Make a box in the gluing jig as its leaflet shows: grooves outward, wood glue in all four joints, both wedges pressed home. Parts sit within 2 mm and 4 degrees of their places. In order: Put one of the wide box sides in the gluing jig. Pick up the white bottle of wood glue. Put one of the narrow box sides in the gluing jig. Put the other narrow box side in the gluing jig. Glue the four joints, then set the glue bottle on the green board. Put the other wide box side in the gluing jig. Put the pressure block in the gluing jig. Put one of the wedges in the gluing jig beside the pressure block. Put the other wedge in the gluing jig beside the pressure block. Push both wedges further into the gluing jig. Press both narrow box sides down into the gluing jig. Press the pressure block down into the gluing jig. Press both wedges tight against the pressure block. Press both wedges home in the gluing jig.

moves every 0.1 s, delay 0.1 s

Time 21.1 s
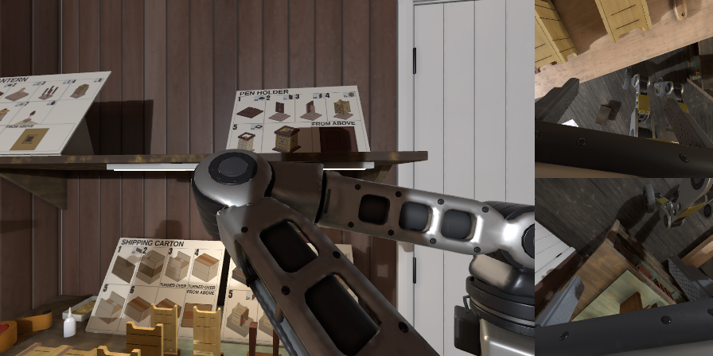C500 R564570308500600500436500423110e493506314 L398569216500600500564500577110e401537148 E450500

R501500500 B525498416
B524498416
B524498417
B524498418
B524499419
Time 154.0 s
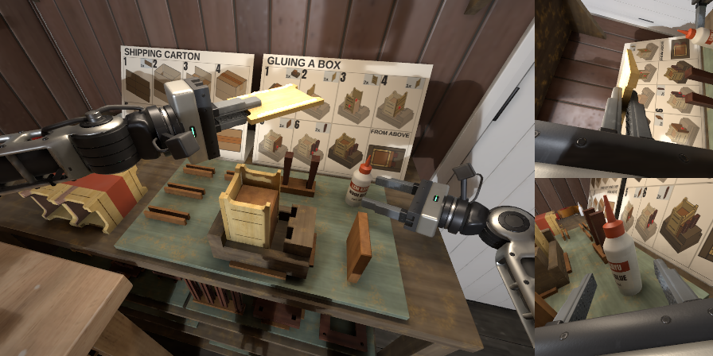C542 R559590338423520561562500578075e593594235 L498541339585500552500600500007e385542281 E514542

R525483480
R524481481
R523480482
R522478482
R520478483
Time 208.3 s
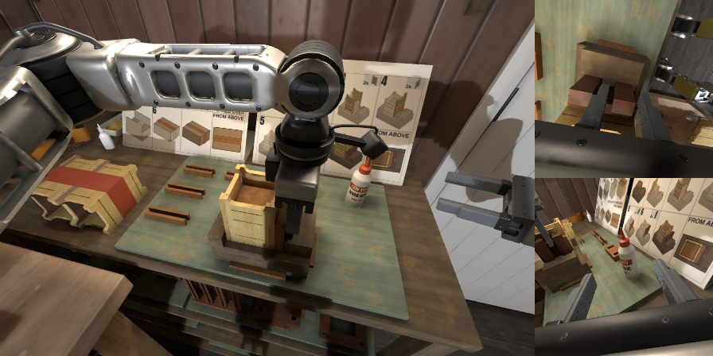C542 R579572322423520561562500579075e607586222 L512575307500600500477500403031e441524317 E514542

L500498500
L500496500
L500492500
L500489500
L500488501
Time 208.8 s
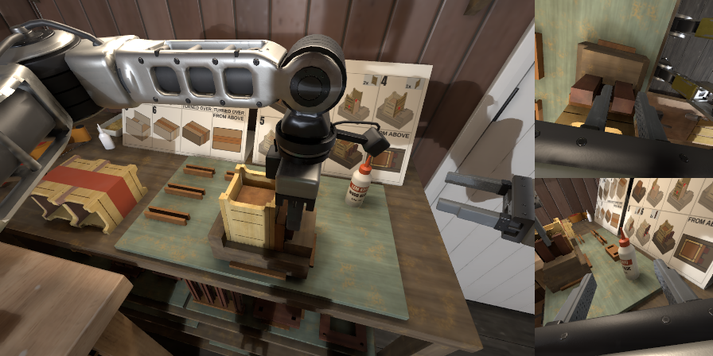C542 R579572322423520561562500579075e607586222 L513573307500600500477500403031e441523317 E514542

L499488503
L499490506
L499493510
L500497512
L500499512499500500500
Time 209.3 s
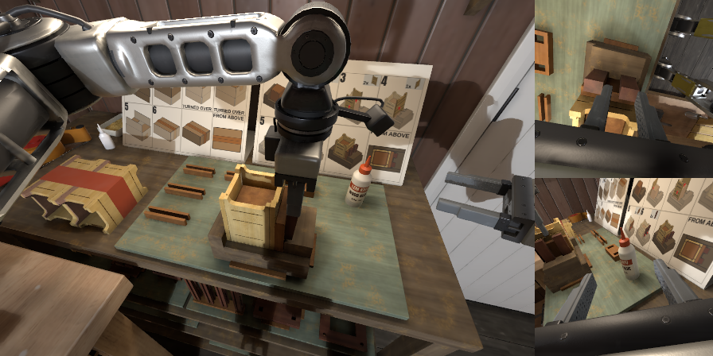C542 R579572322423520561562500579075e607586222 L512568310500600500477500403031e440520317 E514542

L500500513e500498499
L500500513499500501500
L500502513
L499504512
L499508509
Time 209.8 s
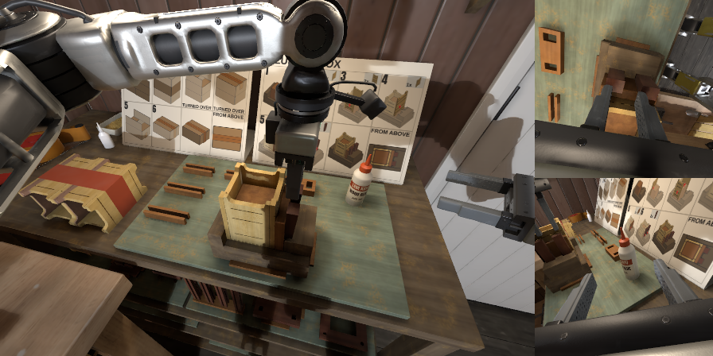C542 R579572322423520561562500579075e607586223 L512567317499600498477498403031e441519316 E514542

L499511505
L500511502
L500509501
L500506500
hold
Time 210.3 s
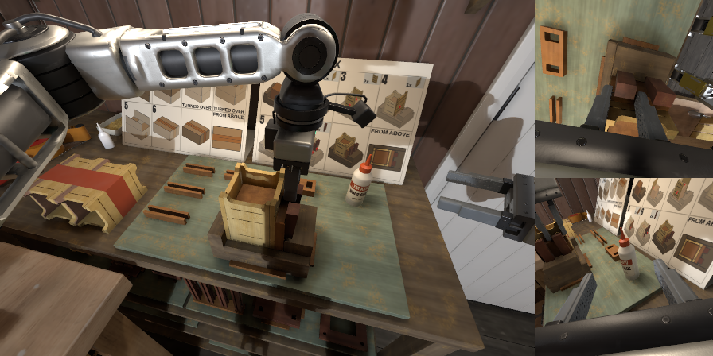C542 R579572322423520561562500579075e607586223 L512572319499600498477498403031e440522317 E514542

hold
hold
L500500500500500500495
L499501500
hold
L500502500
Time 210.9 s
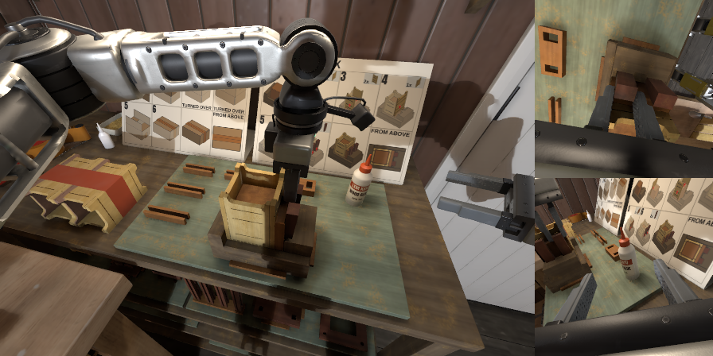C542 R579572322423520561562500579075e607586223 L512572319499600498477498403026e440523317 E514542

L500503500
L500505500
L500507500
L500509500
L500510500
L500512500
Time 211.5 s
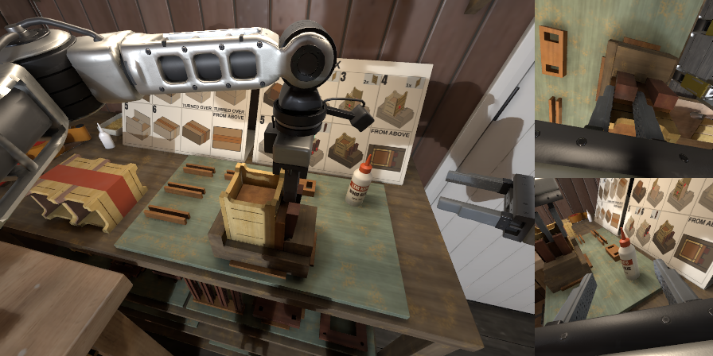C542 R579572322423520561562500579075e607586223 L512573320500600499477499403026e440523317 E514542

L500514500
L500516500
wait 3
L500518500
L500519500
L500521500
L500522500
L500524500
L500525500
hold
R501501502499500500500
hold
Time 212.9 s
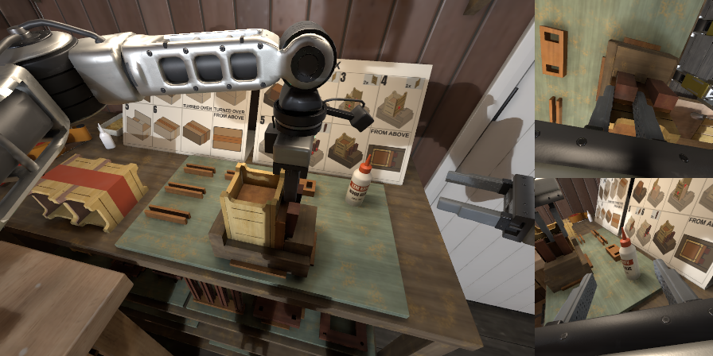C542 R579572322423520561562499579075e607586223 L512573320500600500477500403026e440523318 E514542

hold
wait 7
L500520499
L500515499
L500510500
L500504500
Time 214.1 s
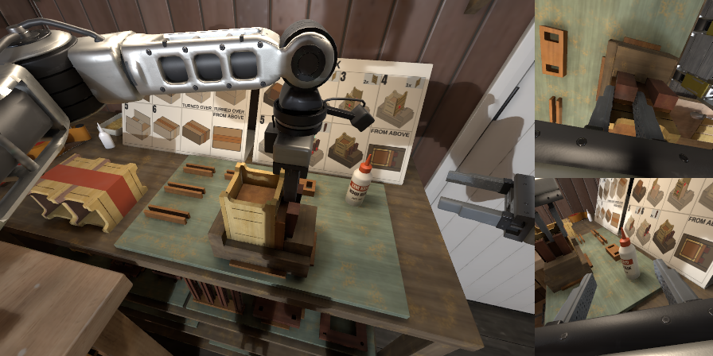C542 R579571322423521561562500579075e608586223 L512573320500600500477499403026e440523317 E514542

L500498500
L501492500
L501488500e500491499
L500489499
L500494500
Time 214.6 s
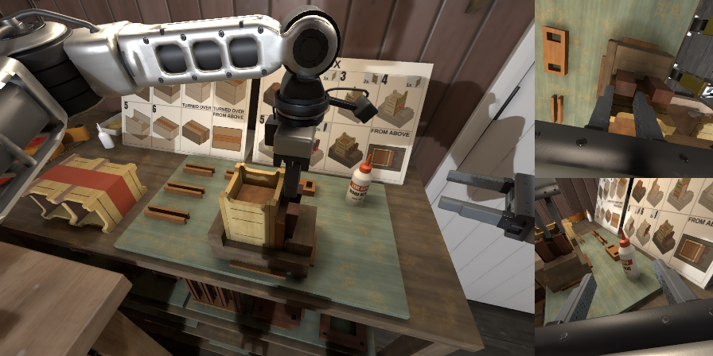C542 R579571322423521561562500579075e608586223 L512569319499600498477498403026e440521317 E514542

hold
L500500500
hold
L500500500500500500474
L500497500
L499493499
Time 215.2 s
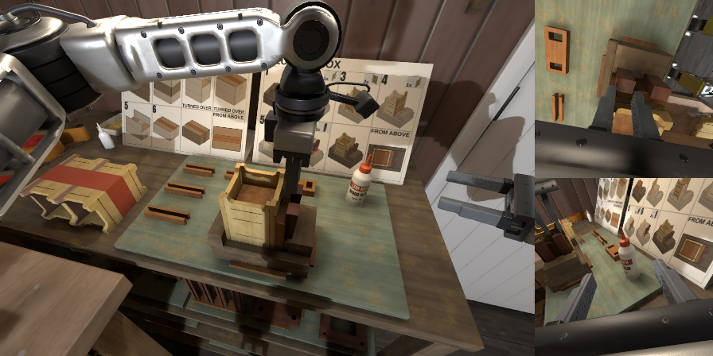C542 R579572322423521561562500579075e607586223 L512568319499600498477498403021e440520317 E514542

L499490497
L497487496
L496488492
L494492488501500500500
L493496486
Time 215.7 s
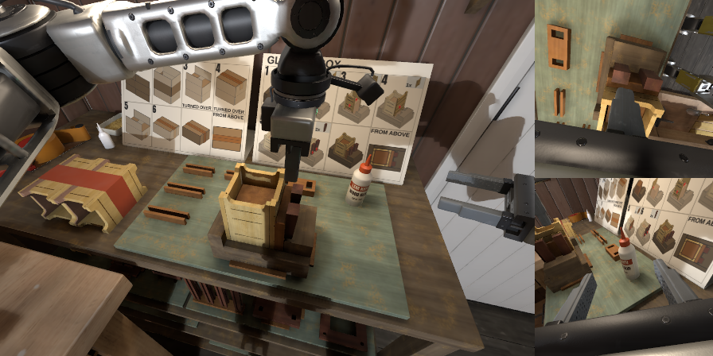C542 R579572322423521561562500579075e607586223 L511562317500600498477498403000e439518316 E514542

L493497486501500500500
L494499486
L494501485
L493502485
L494504487
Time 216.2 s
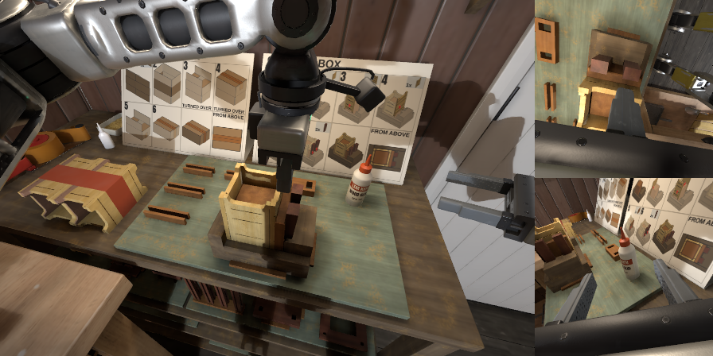C542 R579572322423521561562500579075e607586223 L507561309500600500477500403000e436517315 E514542

L496506491
L498507496
L500505499
hold
L500501500
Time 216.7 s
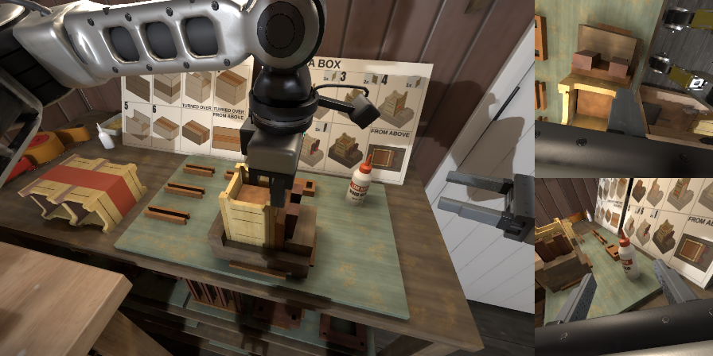C542 R579572322423521561562500579075e607586223 L505563305500600500477500403000e435518315 E514542

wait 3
L499501500
L499502500
L499504500
L499505500500500500500e498499500
L499507500
L499509500
L499512500
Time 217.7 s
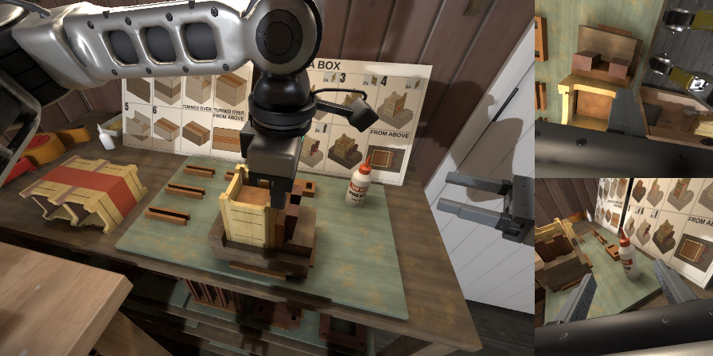C542 R579572322423521561562500579075e607586223 L505564305500600500477500403000e434518315 E514542

L499514500
L499516500
L499519500
R500501502 L499521500
L499522501
L499524501
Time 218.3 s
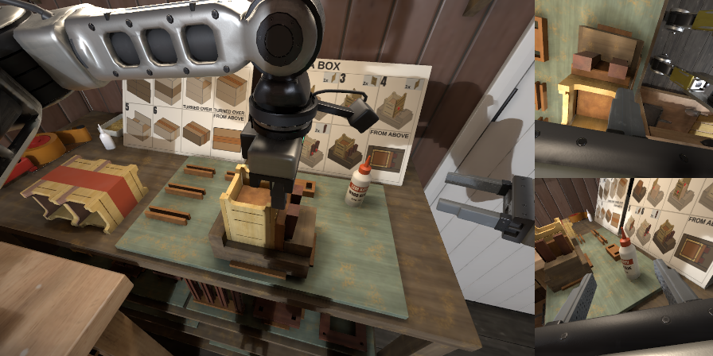C542 R579572322423520561562500579075e607586223 L506564306500600501477501403000e434518316 E514542

L499525500
hold
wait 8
L499520501
L499515501
L499510501
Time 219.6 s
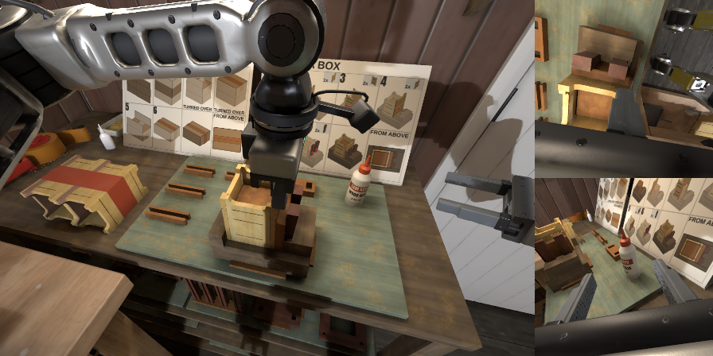C542 R579572322423520561562500579075e607586223 L506564306500600501477501403000e435518316 E514542

L499504500
L499500500
L499496500
L499496500
hold
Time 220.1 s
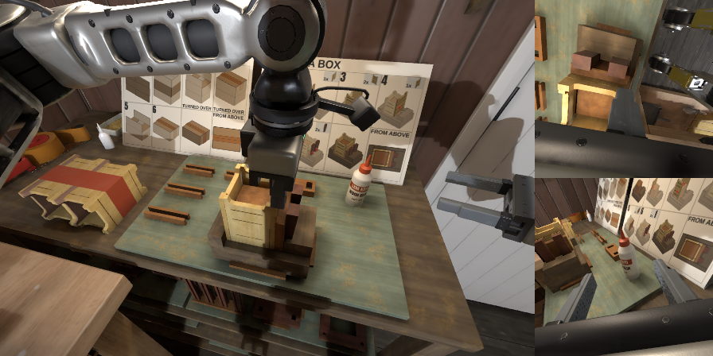C542 R579572322423521561562500579075e607586222 L505564305499600500477500403000e435518315 E514542

hold
R492501496500498500497 L502500501500500500533
R484501492500496500508 L504500501
R479502490500494500508 L506500502
R476502490500492500500 L507500502
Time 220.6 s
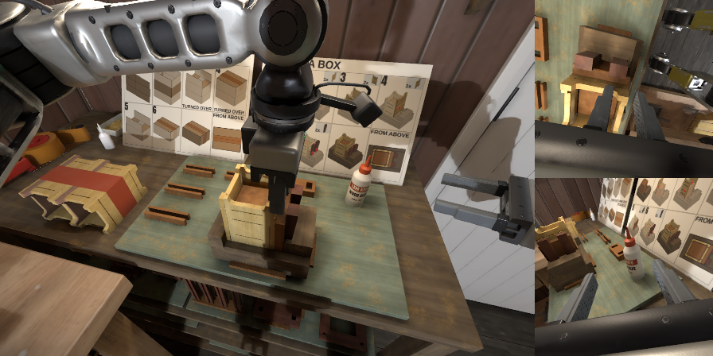C542 R576572320422521558560500580073e607587222 L506563305500600500477500403033e435517315 E514542

R472502489500491500497 L508500502
R470502489500491500500 L508501502
R468504489500491500497 L507504502
R467504490500490500500 L506507502
R465504492500490500497 L505508501
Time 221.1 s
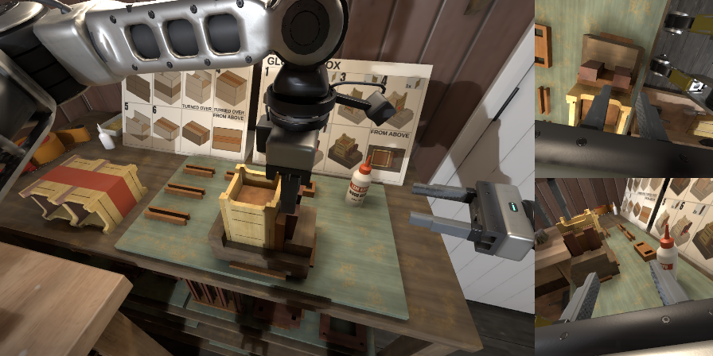C542 R561573314413521545546500589066e605589222 L510563307500600500477500403033e439517316 E514542

R464504493500491500500 L505509501
R464504495500492500497 L504510500
R464505497500493500500 L502510500
R465506498500494500497 L501510501
R466507499500495500500 L501510501
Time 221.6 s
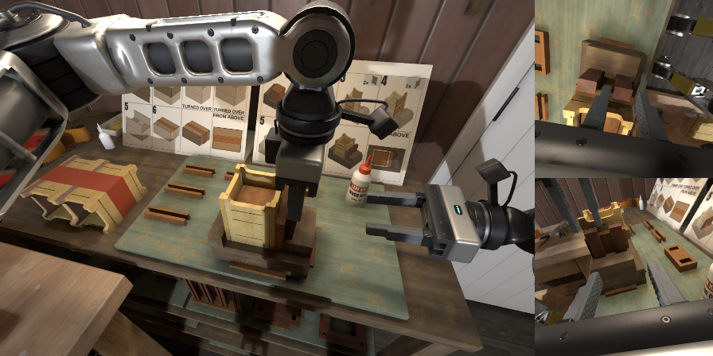C542 R543575311407521532532500595060e600592228 L512568307500600500477500403033e441520317 E514542

R468506500500496500497 L500509500
R469506501500497500500 L500508500e499501500
R472507502500498500497 L500508500
R475507503 L500507500
R479507504 L500506500
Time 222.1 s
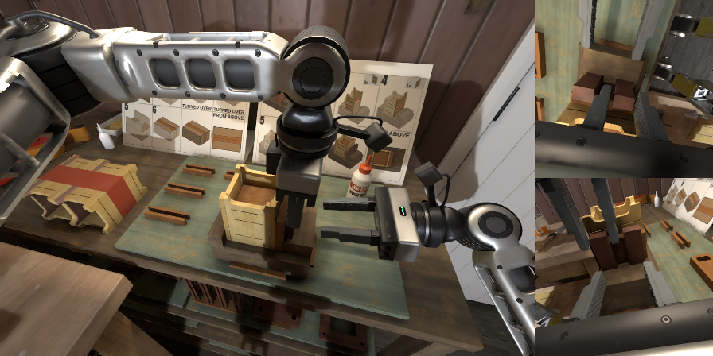C542 R523579311405521523524500597051e593595234 L512573307500600500477500403033e441522317 E514542

R483506504500499500500 L500505500
R491504502 L500504500
hold
hold
R500500500
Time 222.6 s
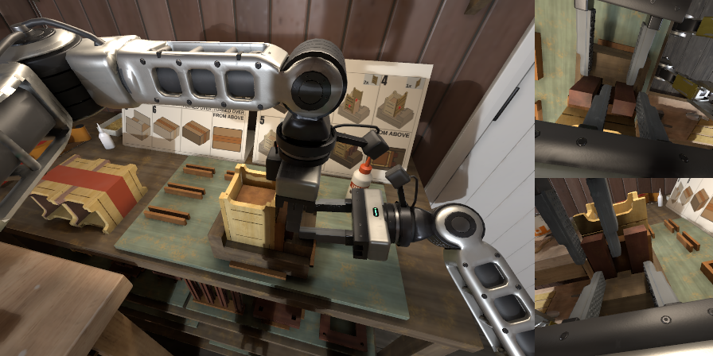C542 R516581312405521523523500597051e589596236 L512575307500600500477500403033e441523317 E514542

L500500500500500500467
R500502500
R500504499 L500500499
R500504499
R500504499e496502497
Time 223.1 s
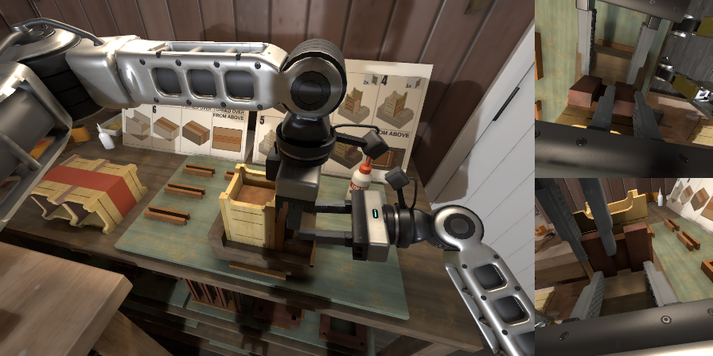C542 R516582312405520523523500597051e589596235 L512575307500600500477500403023e441523317 E514542

R500505499
R500507500
L500498500
L500497500
R501507500 L500494500
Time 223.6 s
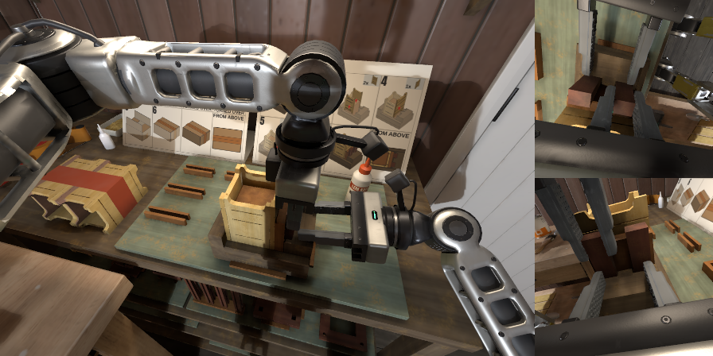C542 R516582312404519523523500597051e588597235 L512575307500600500477500403023e441523317 E514542

L500492500
L500489500
L500490500
L500493500
L500494501
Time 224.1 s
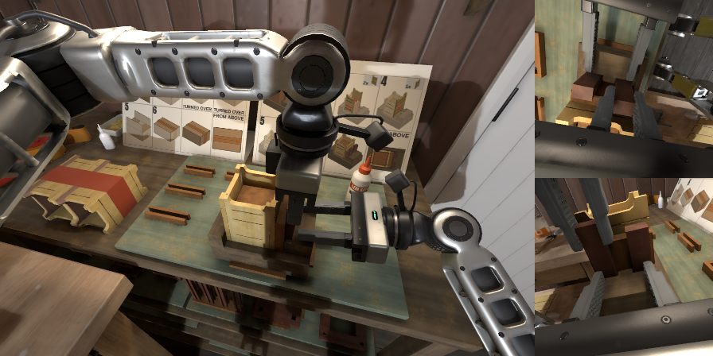C542 R516582312404519523523500597051e588597235 L512571307500600500477500403023e441521317 E514542

hold
hold
hold
L500500500
L500500500500500500514
L500500500500500500510
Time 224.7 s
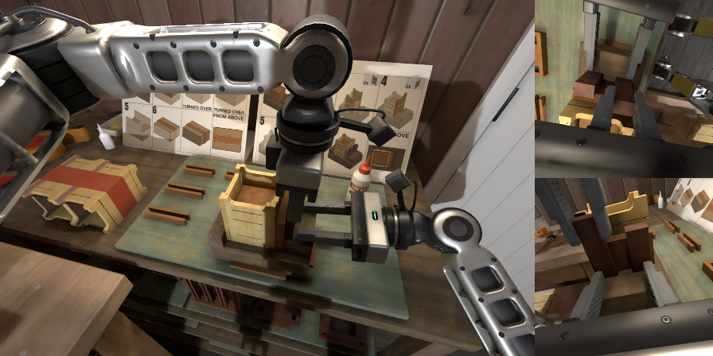C542 R516582312404519523523500597051e588597235 L512570307500600500477500403024e441521317 E514542

hold
hold
L500500501
L500497501
L500494501
L500490502
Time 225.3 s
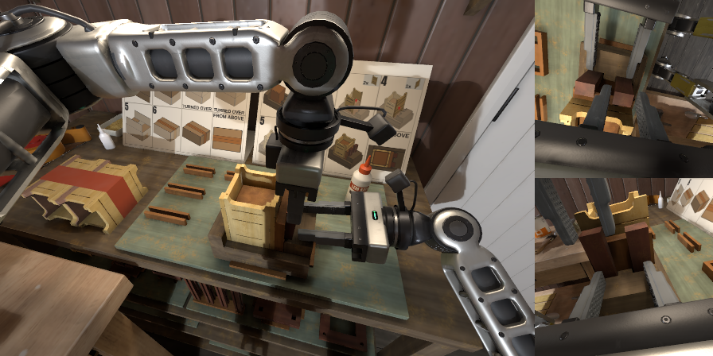C542 R516582312404519523523500597051e588597235 L512569307500600500477500403033e441520317 E514542

L501487504
L502489509
L503494514
L504499516
L504502516
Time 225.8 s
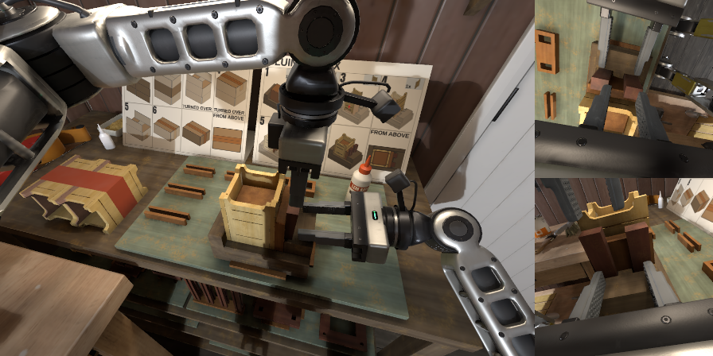C542 R516582312404519523523500597051e588597235 L513564311500600500477500403033e442518317 E514542

L503506515
L503508513
L503511510
L502513507
L501515504e499504501
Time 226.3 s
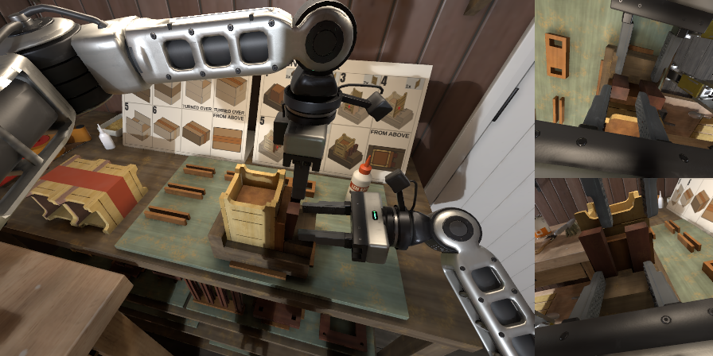C542 R516582312404519523523500597051e588597235 L515568318500600500477500403033e443521317 E514542

L500516502
L500514501
L500510500
hold
L500501501
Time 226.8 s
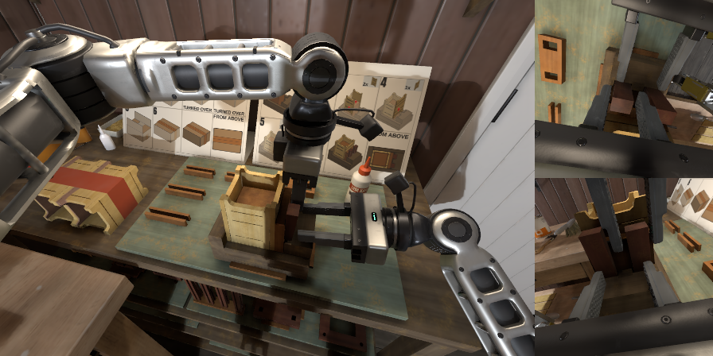C542 R516583312404519523523500597051e588597235 L515576318500600500477500403033e443524317 E514542

hold
hold
L501500501500500500467
hold
hold
hold
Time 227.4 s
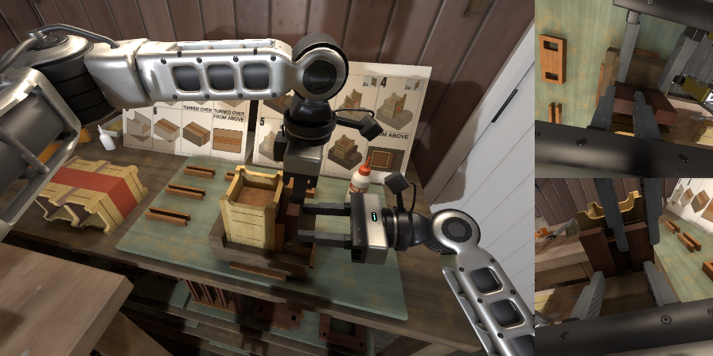C542 R516583312404519523523500597051e588597235 L515576319500600500477500403023e443524318 E514542

hold
L500500501
L500499501
L500497501
L500495501
L500492501
L500490501
L500489501
hold
L500499501
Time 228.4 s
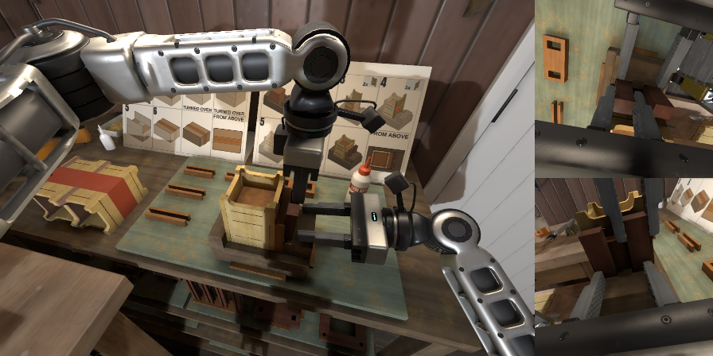C542 R516583312404519523523500597051e588598235 L515572319500600500477500403023e443523318 E514542

hold
hold
L500501501500500500515
L500501501500500500510
hold
L500501500
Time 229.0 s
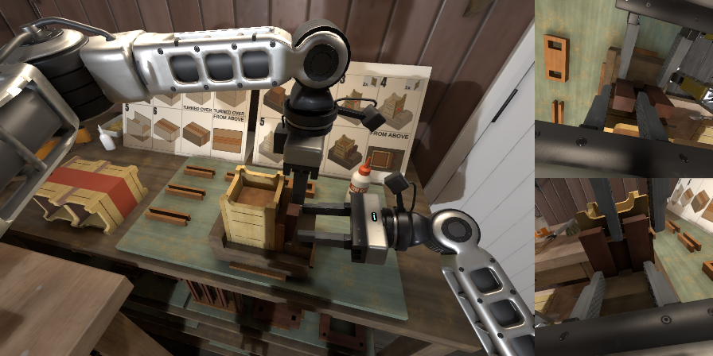C542 R516583312404519523523500597051e588597235 L515572319500600500477500403033e443523317 E514542

L500498500
L500494500
L500490500
L499487500
L496485501
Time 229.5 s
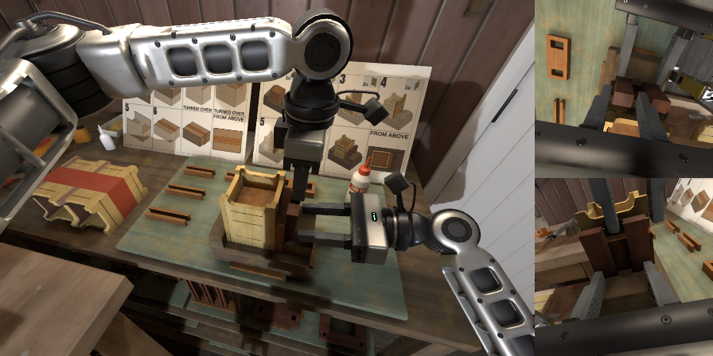C542 R516583312404519523523500597051e588598235 L515569319500600500477500403033e443522317 E514542

L493484500
L493488500
hold
hold
hold
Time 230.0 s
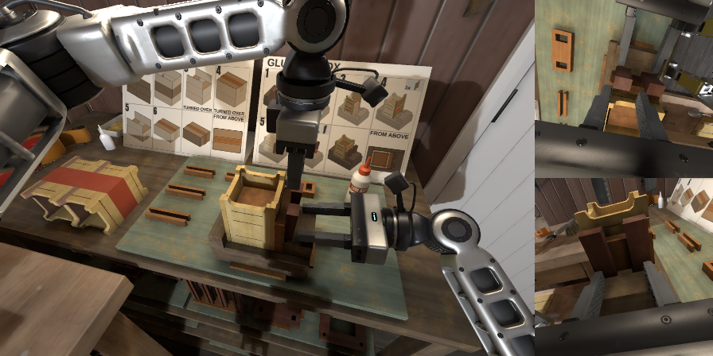C542 R516583312404519523523500597051e588598235 L513563319500600500477500403033e441519317 E514542

L500500500
L499500500500500500540
L496499500500500500540
L493498500500500500540
L489498499500500500531
L485499498
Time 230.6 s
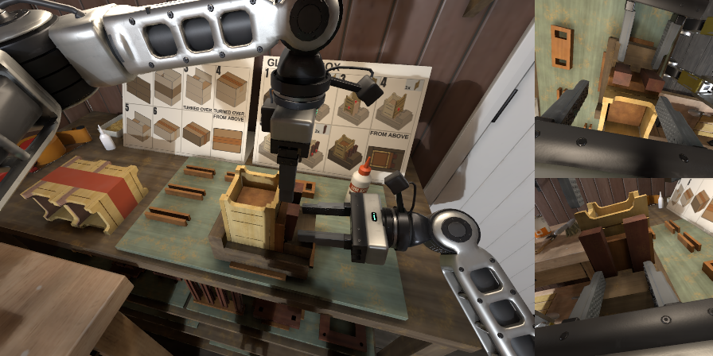C542 R516583312404519523523500597051e588598235 L510563318500600500477500403101e440519316 E514542

L482499499
L482500499e482498495
L482502498
L483505498
L485508500
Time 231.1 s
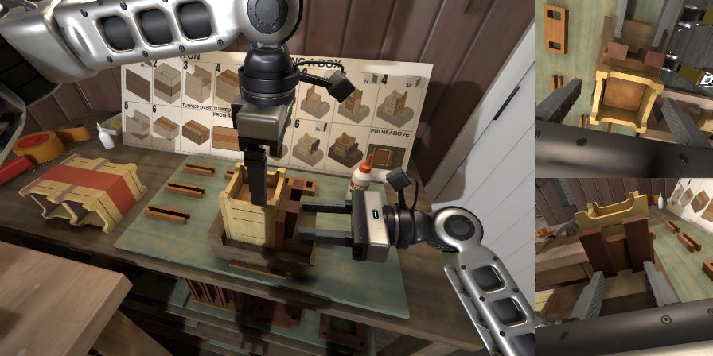C542 R516582312404519523523500597051e588597235 L501561317500600500477500403104e430517314 E514542

L488512500
L492515500
L496517501
L499518501
L500517501
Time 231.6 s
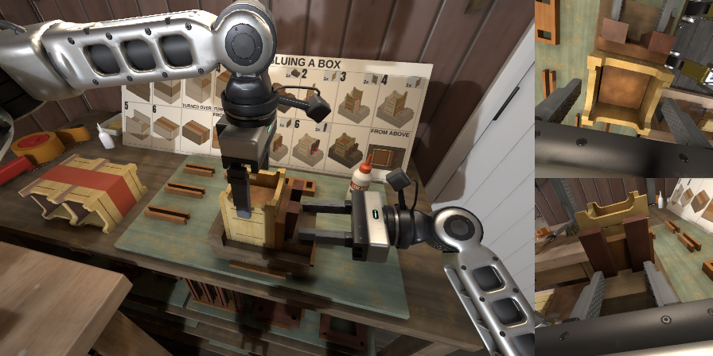C542 R516582312404519523523500597051e588597235 L496569317500600500477500403104e424521313 E514542

L500514501
L500510500
L500506500
L500502501
hold
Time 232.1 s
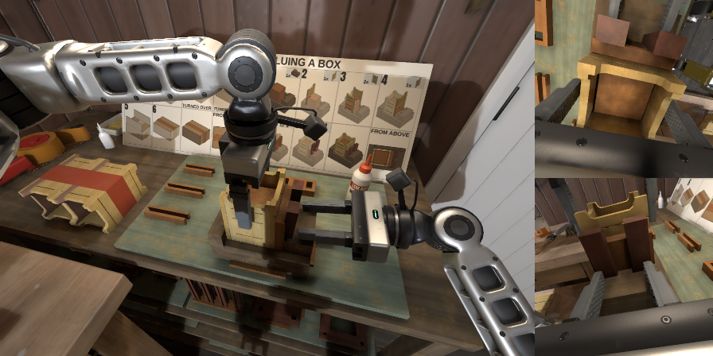C542 R516582312404519523523500597051e588597235 L496574317500600500477500403104e424525314 E514542

hold
L500500500500500500460
L500500501500500500460
L501500501500500500460
L501500501500500500460
L500500501500500500460
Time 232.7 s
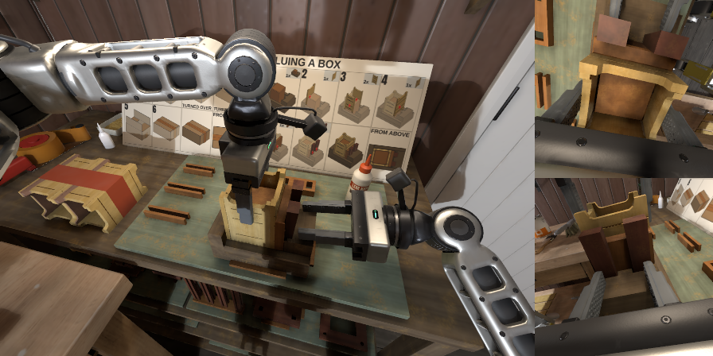C542 R516582312404519523523500597051e588597235 L496574317500600500477500403087e424525314 E514542

L500500501500500500460
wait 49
L501498500
L501497500
L501495500
L501492500
L501490501
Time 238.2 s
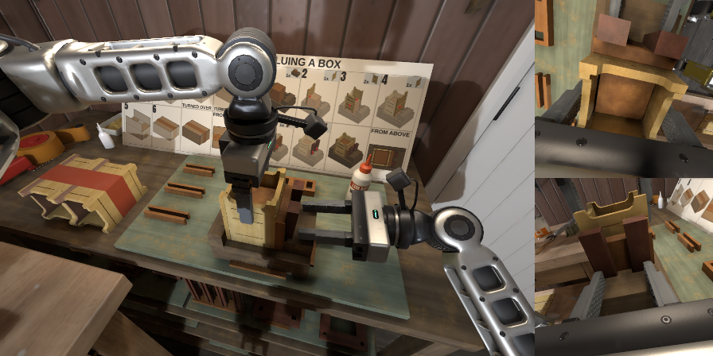C542 R516582312404519523523500597051e588597235 L496574317500600500477500403087e424525314 E514542

L501492501
L500492500
L500491500
L500493500
hold
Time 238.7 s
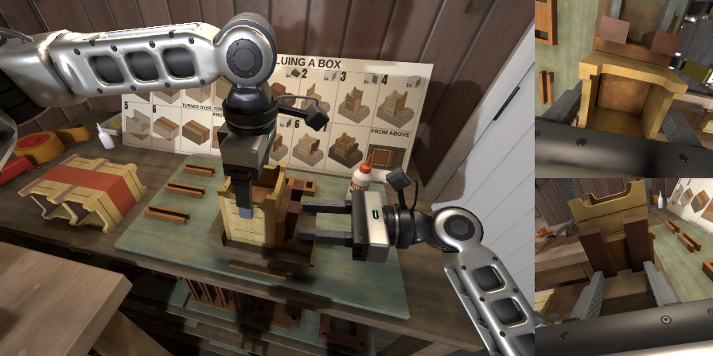C542 R516582312404519523523500597051e588597235 L496571317500600500477500403087e424523313 E514542

hold
hold
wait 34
L501495500
L501492500
L500489500
